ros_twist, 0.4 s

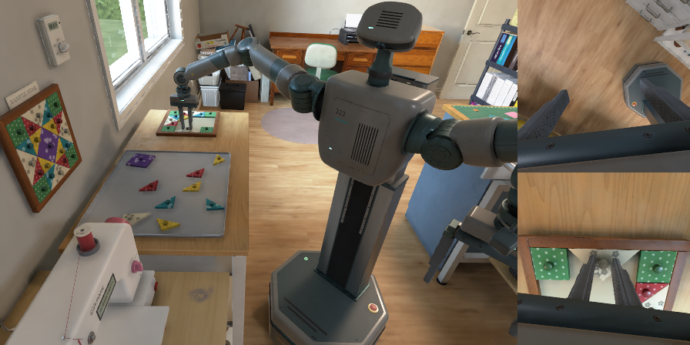R 168 -877 875, 0 0 -100, 65 -76 0, 28. L 440 433 1119, 0 0 -100, 0 -100 0, 128. Base. Camera 954 390 1594, -60 -57 -56, -71 70 5

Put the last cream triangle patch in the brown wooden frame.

right_twist: {linear: {x: 0.034, y: 0.028, z: 0.074}, angular: {x: 0.00, y: 0.00, z: 0.00}}
right_gripper: {position: 0.028}
left_twist: {linear: {x: 0.000, y: 0.000, z: 0.000}, angular: {x: 0.00, y: 0.00, z: 0.00}}
left_gripper: {position: 0.128}
cmd_vel: {linear: {x: 0.000, y: 0.000}, angular: {z: 0.000}}
